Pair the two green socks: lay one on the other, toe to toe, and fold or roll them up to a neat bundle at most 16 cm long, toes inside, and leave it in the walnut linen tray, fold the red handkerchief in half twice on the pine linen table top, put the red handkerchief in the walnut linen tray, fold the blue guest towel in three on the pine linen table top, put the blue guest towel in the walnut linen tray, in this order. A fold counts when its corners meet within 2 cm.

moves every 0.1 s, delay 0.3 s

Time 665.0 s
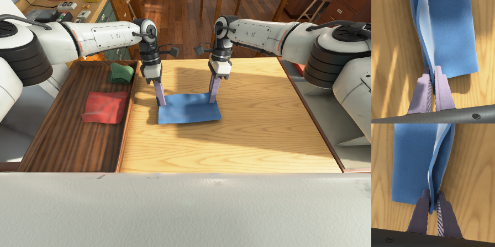C560 R530620350494596473495527596014e566539305 L475620346510596473502472404007e425538305 E500560

R501491497 L500490497501500500500
R500491497501500500500 L500490497
R500494498 L500494498
hold
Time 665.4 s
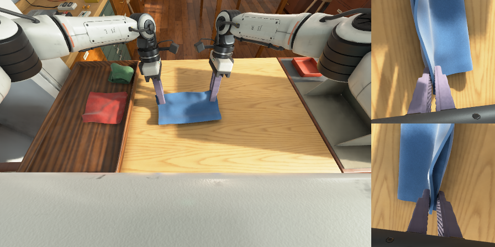C560 R530616349494597475495525597014e570535305 L475616345510596474502474404007e423535305 E500560

L500500500
hold
hold
hold
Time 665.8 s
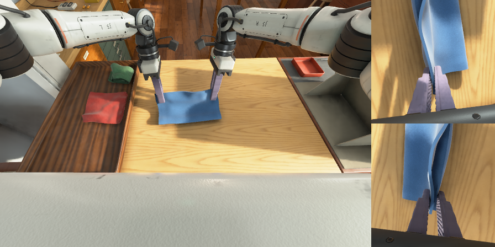C560 R530614348494597476495524597014e572533304 L475613344510596475502475403007e421533305 E500560

R500497497 L500496497
R501493493 L501492493
R502489491 L501488491
R501488489 L501487490
R501487488 L501487489
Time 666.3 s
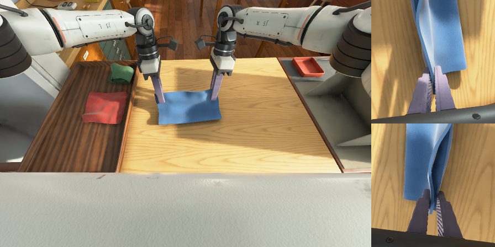C560 R530613347494597476495524597014e572532304 L476612343510596475502475403007e420533304 E500560

R501486488 L500487488
R501486488 L500488488
R501487489 L500488489
R502489490 L501489489
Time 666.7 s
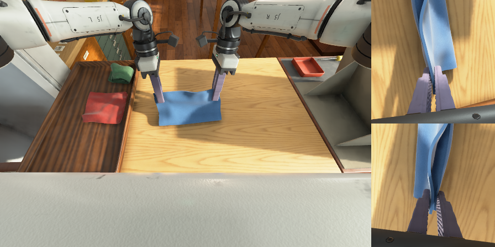C560 R530607343494597476495523597014e578528303 L476607339510596475502475403007e417529303 E500560

R502490489 L501490489
R501491489 L500490489
R501490490 L500491489
R501490490 L500492490
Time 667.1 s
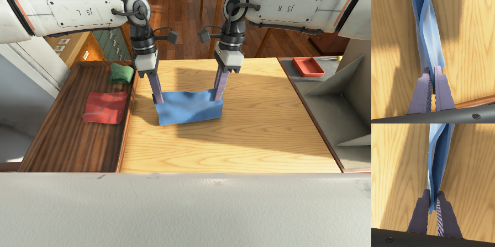C560 R531602338494597476495524597014e582524301 L476602334510596475502475403007e413526302 E500560

R501491491 L500491491
R501491492 L500491492
R501490493 L501491492
R501489493 L501489494
